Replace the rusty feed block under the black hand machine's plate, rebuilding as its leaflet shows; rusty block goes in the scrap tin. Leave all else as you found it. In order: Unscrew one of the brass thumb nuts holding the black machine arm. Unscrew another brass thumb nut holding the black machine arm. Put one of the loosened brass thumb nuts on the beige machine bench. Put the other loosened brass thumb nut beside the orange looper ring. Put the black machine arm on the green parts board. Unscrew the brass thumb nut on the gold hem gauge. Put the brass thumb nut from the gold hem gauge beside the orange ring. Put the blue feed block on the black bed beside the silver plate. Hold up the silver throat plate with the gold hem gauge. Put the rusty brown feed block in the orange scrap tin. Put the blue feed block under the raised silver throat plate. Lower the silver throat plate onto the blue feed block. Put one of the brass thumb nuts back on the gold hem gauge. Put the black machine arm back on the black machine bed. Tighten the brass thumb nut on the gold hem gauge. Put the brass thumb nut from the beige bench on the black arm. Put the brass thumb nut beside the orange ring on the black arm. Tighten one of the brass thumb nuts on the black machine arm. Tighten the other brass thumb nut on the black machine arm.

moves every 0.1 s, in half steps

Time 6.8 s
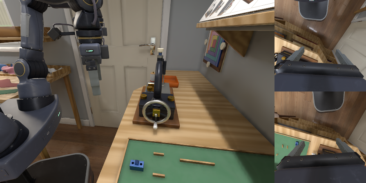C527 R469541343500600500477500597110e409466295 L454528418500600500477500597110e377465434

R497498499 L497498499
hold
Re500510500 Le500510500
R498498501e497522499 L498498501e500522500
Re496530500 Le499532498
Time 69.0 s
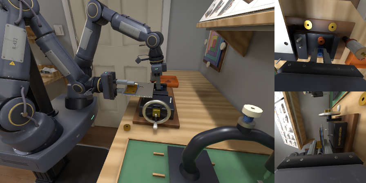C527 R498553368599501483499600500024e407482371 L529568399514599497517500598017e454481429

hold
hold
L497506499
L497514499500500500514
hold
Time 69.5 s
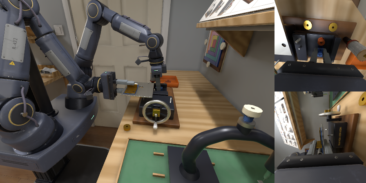C527 R498553368599501483499600500024e407482371 L529570399514599497517500598017e455481429

hold
hold
hold
hold
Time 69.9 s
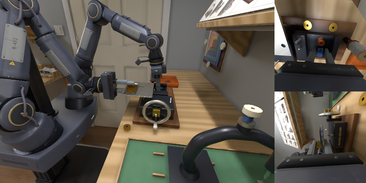C527 R498553368599501483499600500024e407482371 L529570399514599497517500598031e455481429

hold
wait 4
L498472501
L497444503
L494420516
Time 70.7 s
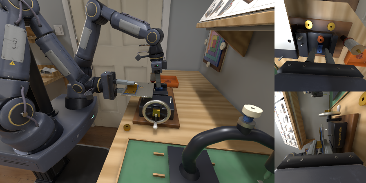C527 R498553368599501483499600500024e407482371 L529563399514599497517500598031e453480430

L489414531
L483418553
R499496503 L475434569501500497507
R512496523 L464456578500500496500
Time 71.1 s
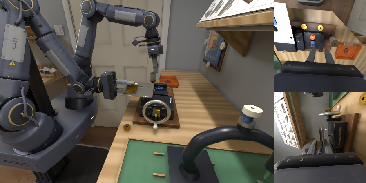C527 R499553368599501483499600500024e407482371 L525548411515599497517500598031e445477438

R524496546 L453474583499500492500
R534496566e508522534 L446492584498500490500
R542494573501500497500e510524539 L445498580498500490500
R546494574 L455502563499500492500
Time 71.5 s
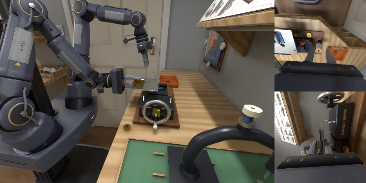C527 R507552382598500482500600500024e408486377 L514546428522597495518501598038e429475452

R554494566 L466502543499500494500
R562496550 L481500521
R566498533
R549508518
